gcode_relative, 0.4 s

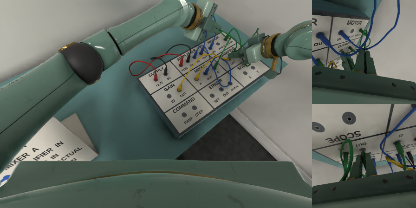R 572 -302 89, 53 35 -77, -56 83 -1, 10. L 632 -221 154, 28 -82 -49, 49 -31 81, 2. Base. Head 0 66. Camera 176 0 502, 41 0 -91, 0 -100 0

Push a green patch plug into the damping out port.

T1 G91 G1 X0.4 Y1.1 Z-10.8 A0.0 B0.0 C0.0 S0.0
T2 G91 G1 X0.0 Y0.0 Z0.0 A0.0 B0.0 C0.0 S0.4
